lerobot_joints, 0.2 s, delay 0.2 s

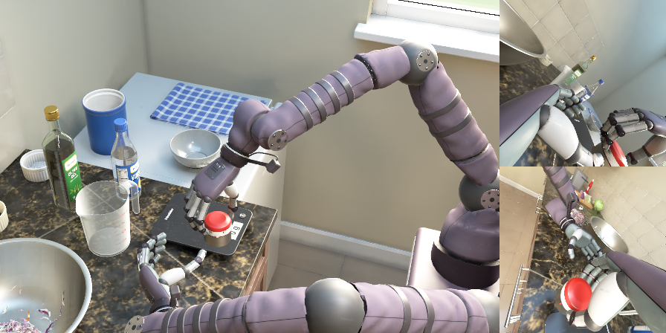R joints -13 34 23 92 -23 34 -13, 622 71 1038, 0 0 -100, 56 83 0, 54, tips 15 8 140, 21 78 141, 4 76 141, -12 69 136, -27 72 121. L joints 29 47 13 75 72 67 -37, 670 165 1030, -13 -99 0, -99 13 0, 83, tips 15 7 140, 21 -91 141, 4 -92 141, -12 -92 136, -27 -95 121. Torso joints 505. Camera 263 1020 2008, 23 -75 -63, -95 -31 3
{"right_j1.pos": -12.9, "right_j2.pos": 34.5, "right_j3.pos": 23.1, "right_j4.pos": 91.9, "right_j5.pos": -23.3, "right_j6.pos": 34.5, "right_j7.pos": -13.1, "right_grip.pos": 47, "right_thumb_x.pos": 15.2, "right_thumb_y.pos": 8.1, "right_thumb_z.pos": 140.0, "right_index_x.pos": 21.5, "right_index_y.pos": 78.0, "right_index_z.pos": 141.0, "right_middle_x.pos": 3.7, "right_middle_y.pos": 76.3, "right_middle_z.pos": 140.9, "right_ring_x.pos": -12.3, "right_ring_y.pos": 69.2, "right_ring_z.pos": 135.9, "right_little_x.pos": -27.1, "right_little_y.pos": 71.8, "right_little_z.pos": 120.7, "left_j1.pos": 28.9, "left_j2.pos": 46.6, "left_j3.pos": 13.5, "left_j4.pos": 75.3, "left_j5.pos": 71.7, "left_j6.pos": 66.7, "left_j7.pos": -36.7, "left_grip.pos": 73, "left_thumb_x.pos": 15.0, "left_thumb_y.pos": 7.0, "left_thumb_z.pos": 139.7, "left_index_x.pos": 21.0, "left_index_y.pos": -91.0, "left_index_z.pos": 140.6, "left_middle_x.pos": 4.0, "left_middle_y.pos": -91.6, "left_middle_z.pos": 140.5, "left_ring_x.pos": -12.5, "left_ring_y.pos": -92.3, "left_ring_z.pos": 136.0, "left_little_x.pos": -27.2, "left_little_y.pos": -95.2, "left_little_z.pos": 120.7, "t1.pos": 505.0}

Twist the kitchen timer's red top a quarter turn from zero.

{"right_j1.pos": -9.5, "right_j2.pos": 36.3, "right_j3.pos": 26.2, "right_j4.pos": 82.9, "right_j5.pos": -21.9, "right_j6.pos": 42.0, "right_j7.pos": -18.1, "right_grip.pos": 34, "right_thumb_x.pos": 16.2, "right_thumb_y.pos": 30.1, "right_thumb_z.pos": 137.0, "right_index_x.pos": 20.5, "right_index_y.pos": 60.0, "right_index_z.pos": 138.0, "right_middle_x.pos": 4.5, "right_middle_y.pos": 66.3, "right_middle_z.pos": 137.9, "right_ring_x.pos": -12.4, "right_ring_y.pos": 69.2, "right_ring_z.pos": 136.0, "right_little_x.pos": -27.1, "right_little_y.pos": 71.7, "right_little_z.pos": 120.7, "left_j1.pos": 23.9, "left_j2.pos": 45.4, "left_j3.pos": 17.0, "left_j4.pos": 85.5, "left_j5.pos": 78.3, "left_j6.pos": 56.8, "left_j7.pos": -45.5, "left_grip.pos": 73, "left_thumb_x.pos": 15.2, "left_thumb_y.pos": 7.3, "left_thumb_z.pos": 139.7, "left_index_x.pos": 21.0, "left_index_y.pos": -91.2, "left_index_z.pos": 140.7, "left_middle_x.pos": 4.0, "left_middle_y.pos": -91.8, "left_middle_z.pos": 140.5, "left_ring_x.pos": -12.5, "left_ring_y.pos": -92.1, "left_ring_z.pos": 135.9, "left_little_x.pos": -27.2, "left_little_y.pos": -95.1, "left_little_z.pos": 120.8, "t1.pos": 504.6}
